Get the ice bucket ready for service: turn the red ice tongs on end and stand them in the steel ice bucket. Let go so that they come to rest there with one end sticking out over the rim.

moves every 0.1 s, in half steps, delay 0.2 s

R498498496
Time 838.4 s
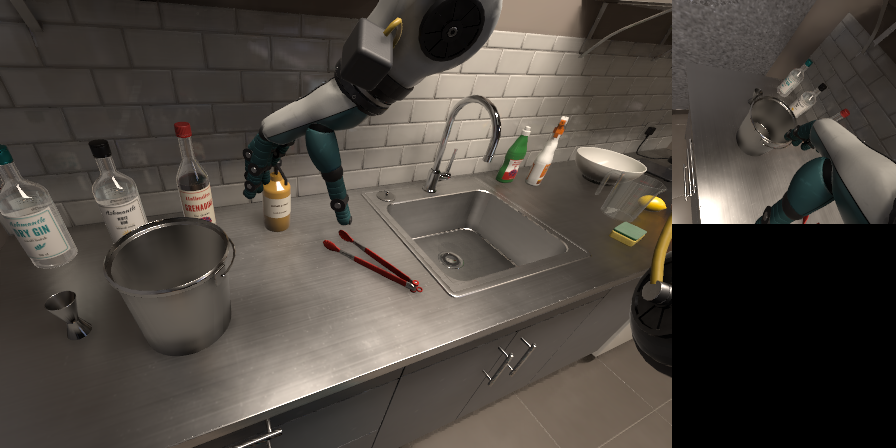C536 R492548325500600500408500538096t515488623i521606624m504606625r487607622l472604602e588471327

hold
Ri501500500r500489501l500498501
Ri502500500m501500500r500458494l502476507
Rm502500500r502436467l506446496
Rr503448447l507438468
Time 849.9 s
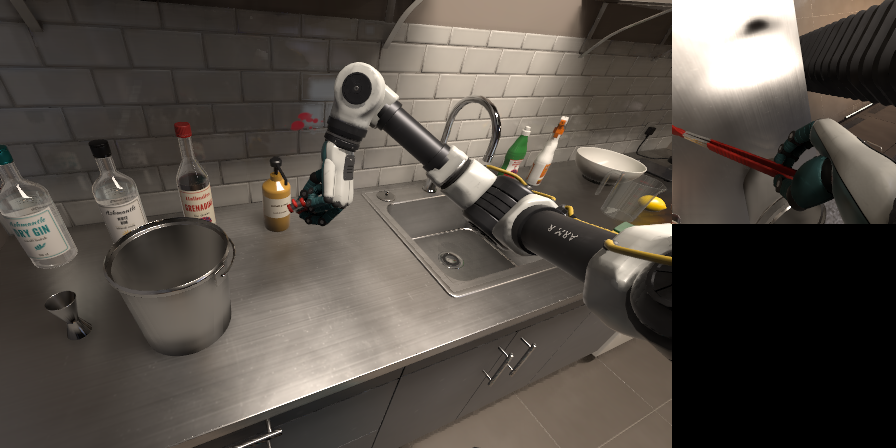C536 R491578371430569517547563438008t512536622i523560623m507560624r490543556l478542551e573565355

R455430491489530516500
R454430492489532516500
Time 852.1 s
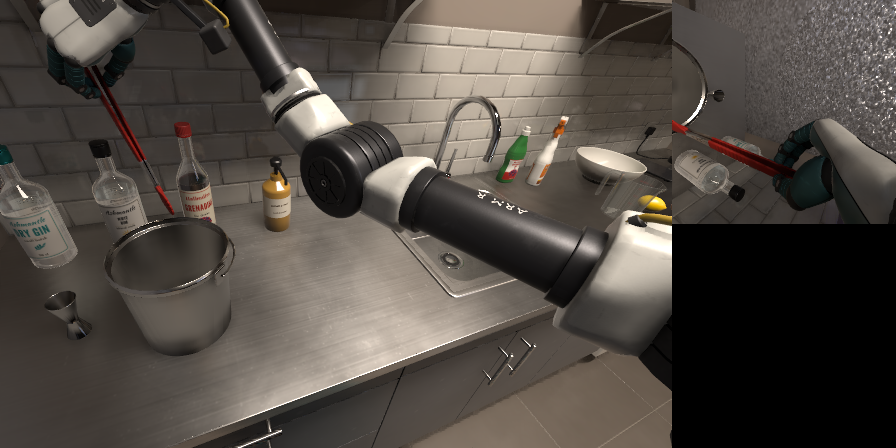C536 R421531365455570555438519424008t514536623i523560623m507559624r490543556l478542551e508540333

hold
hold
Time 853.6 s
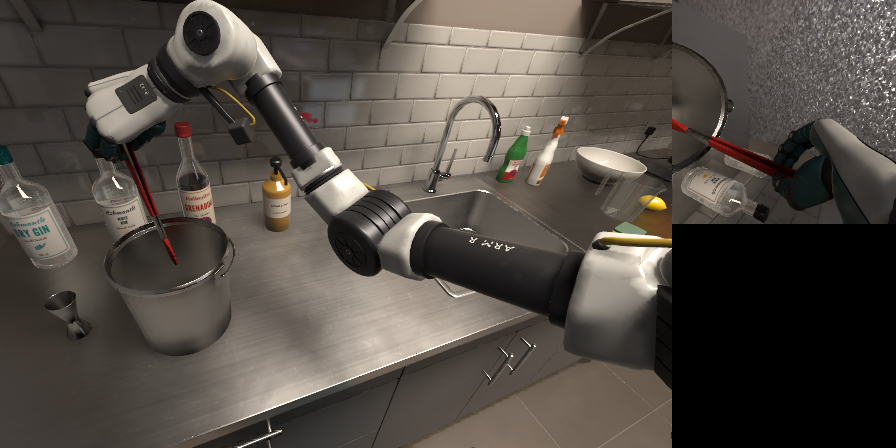C536 R426555361449569551435507425008t514536623i523560623m507559624r490543556l478542551e520567335

R505588496499500502500
R504570498499500502500
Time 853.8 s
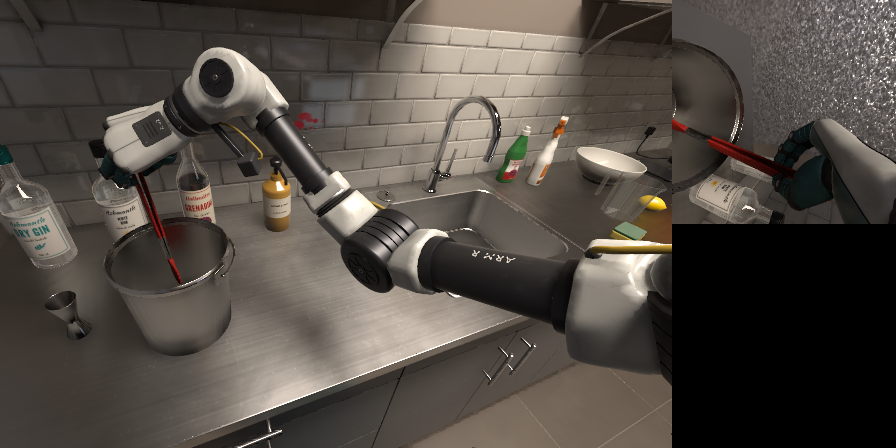C536 R427566361447569550435504425008t514536623i523560623m507559624r490543556l478542551e525574335

R504550498499500502500
R504532498
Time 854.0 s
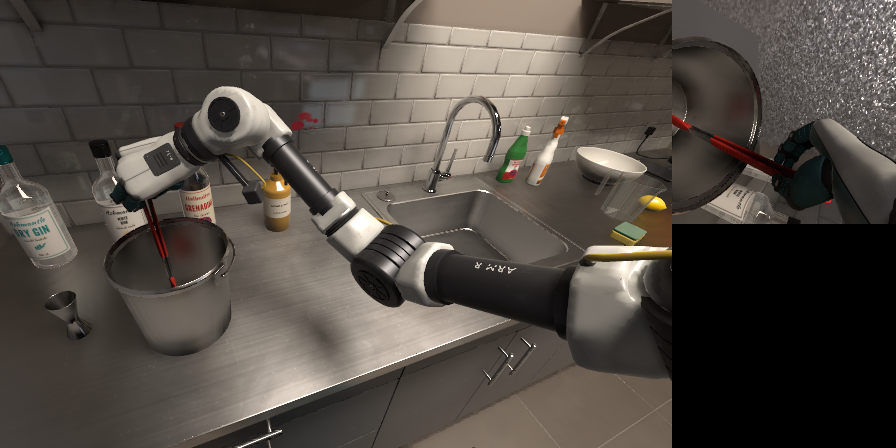C536 R427576361447569549434503425008t515536623i523560623m507559624r490543556l478542551e529580334

R502522497
hold
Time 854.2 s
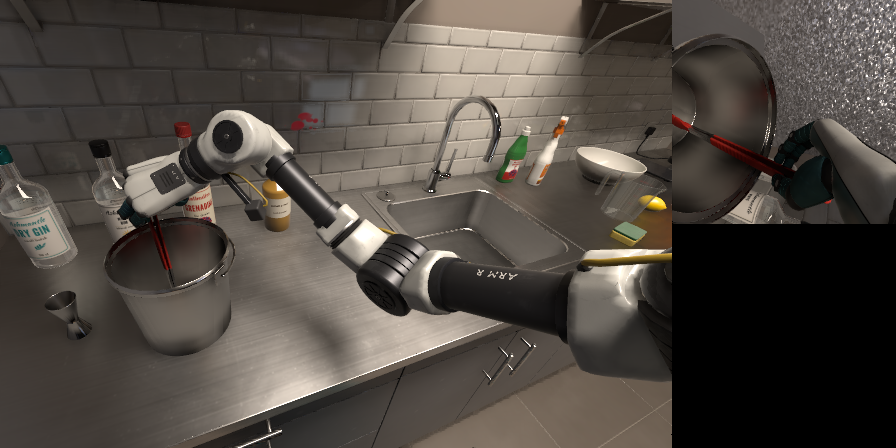C536 R428582361446568549434503425008t515536623i523560623m507559624r490543556l478542551e531583333

R502506497
hold
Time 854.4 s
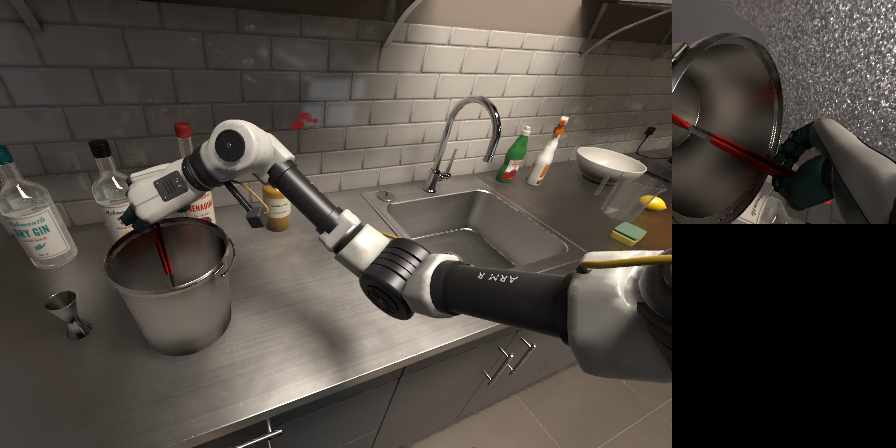C536 R428584361446568549434502425008t515536623i523560623m507559624r490543556l478542551e532584333

hold
Rt503515495i499494498m499491496
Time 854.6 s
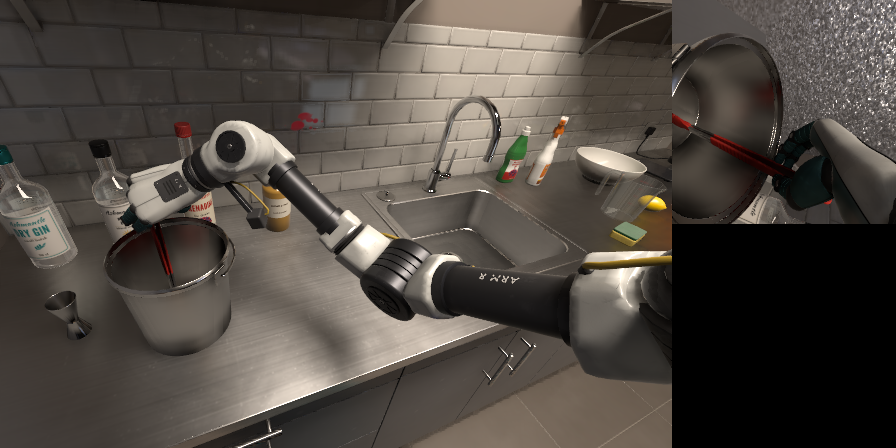C536 R428584361445568549434502425008t514536623i523560623m507559624r490543556l478542551e532584333

R500504497t501500500i500500501m500499500
Rt500498500i500502500m500502500
R502502497t500497500i500504500m500504500
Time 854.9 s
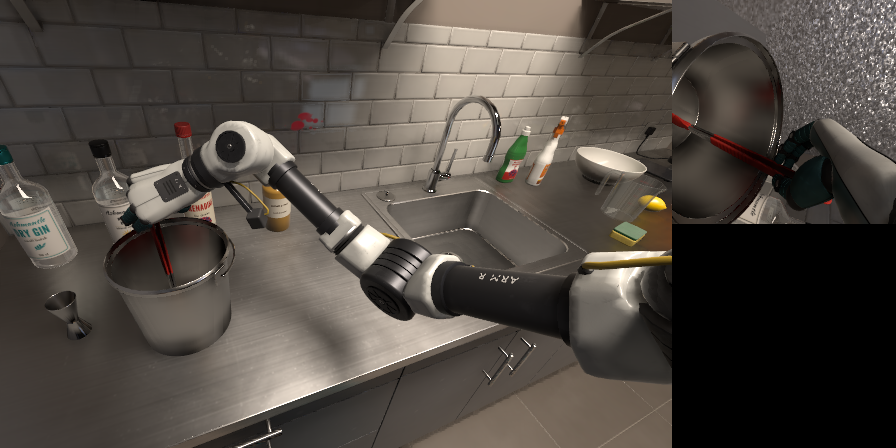C536 R428584361445568549434502425008t514536623i523560623m507559624r490543556l478542551e532584333

Rt501493499i500510500m500512500r500499502l500499501
Rt502485499i500520500m500520500r500496503l500499504
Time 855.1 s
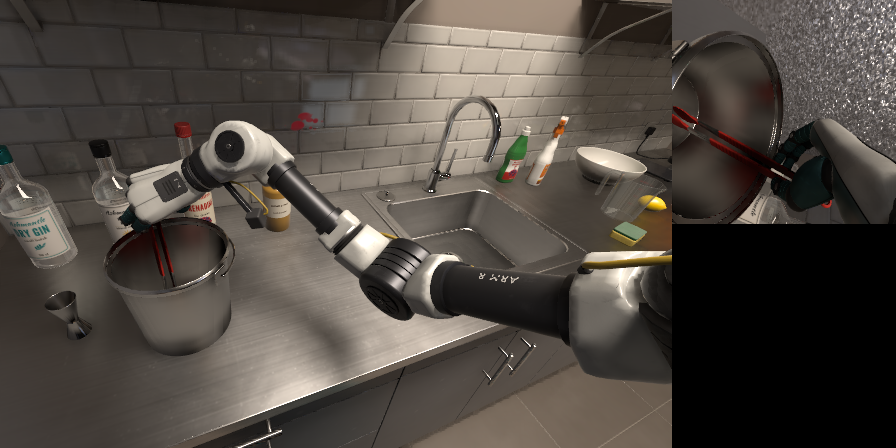C536 R427585361446568549434502425017t514530624i523563624m507560625r490543556l478542551e531584333

Rt502484499i500521500m499521500r500499505l500499503
R503494495t501489500i500513500m499510500r500499503l501499505
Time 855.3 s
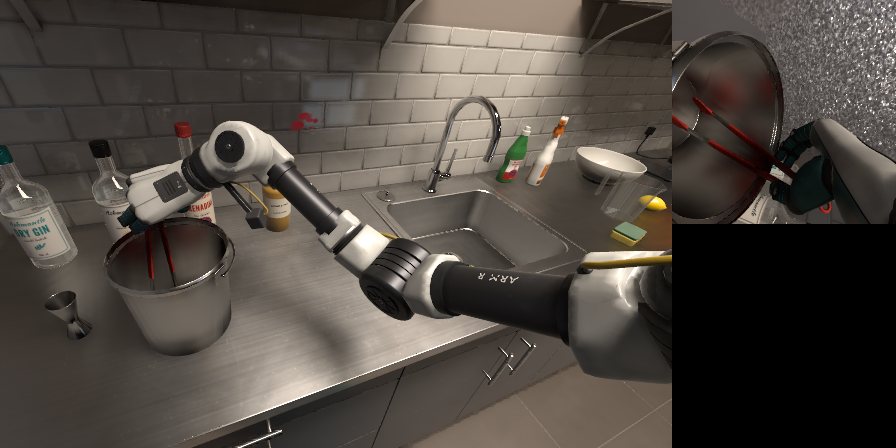C536 R427585361446568549434502425025t513526624i523568624m507564624r490543556l478541551e532584333

R509482491t500497501i500499501m500501501r500501505
R515466486t500502501i501493501m500497501r500499505l500500503
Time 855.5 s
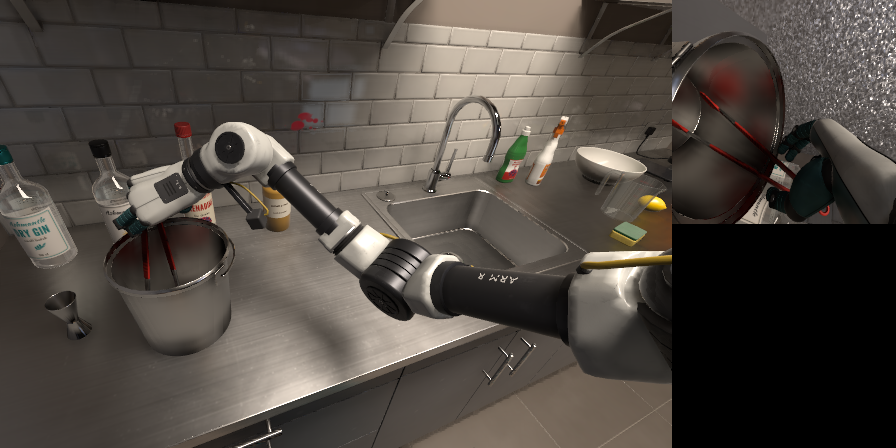C536 R428585361446568549434502425049t515516623i523582625m507579625r490540559l478540554e532584333

R520446478r500499505l500500502
R527432472i500497500m500499500r500500502
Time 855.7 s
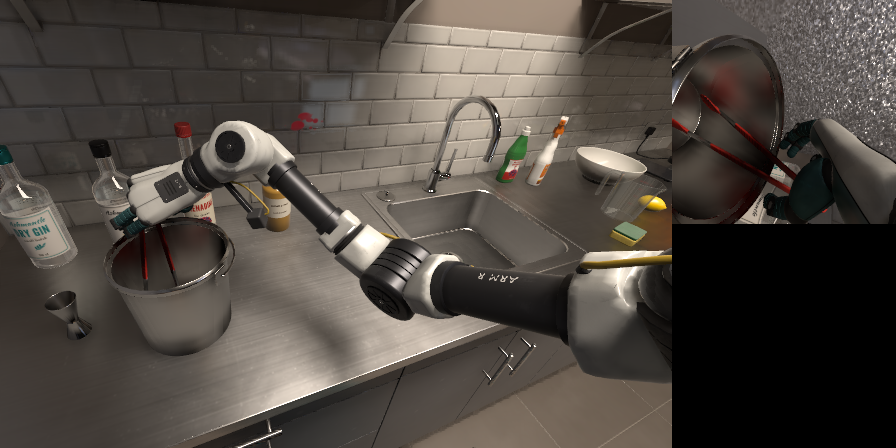C536 R428584360446569549434502425057t515512624i523586625m506582625r490541561l479540556e532584333

R527420472r500500501
R525416478l501500501
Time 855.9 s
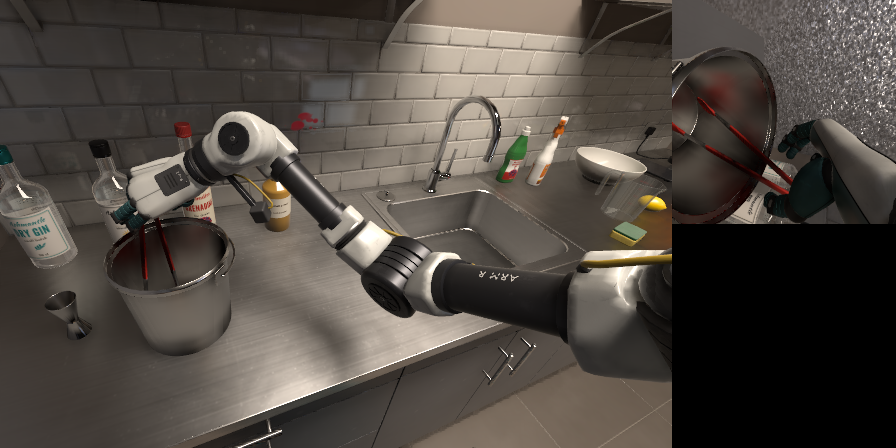C536 R430579359446568549434502425051t515514624i524580625m506580626r490540565l478540558e532583334

R521416480
R518422481l500499501
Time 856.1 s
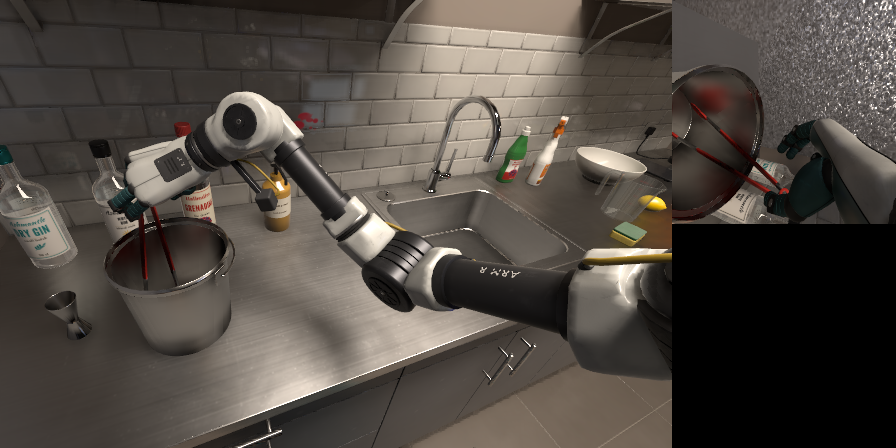C536 R433571356446568549434502425050t515514624i524580625m506580625r490540565l478540558e532581335

R514434483
R512450486
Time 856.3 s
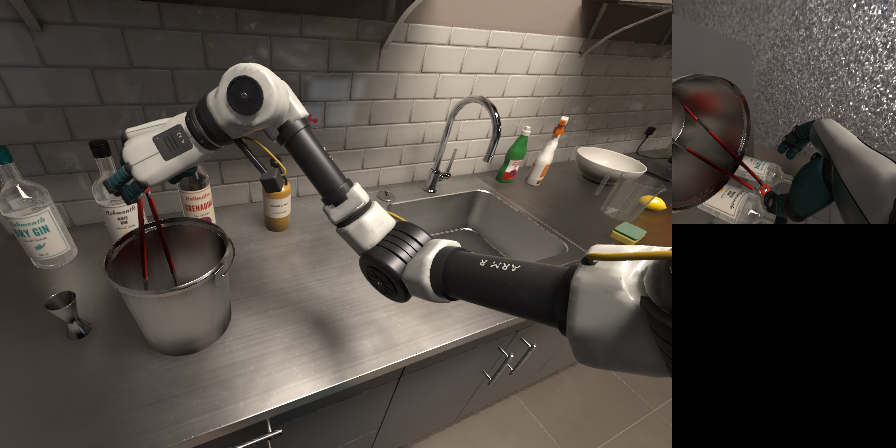C536 R435562354446568549434502425050t515514624i523580625m506580625r490540566l479540559e531578337

R507472490
hold
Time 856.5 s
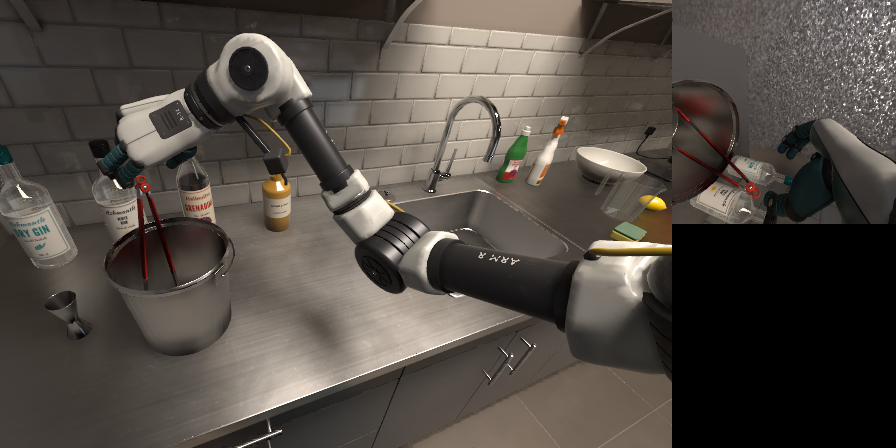C536 R437555353446568549434502425050t515514624i523580625m506580625r490540566l478539559e529574338

hold
hold
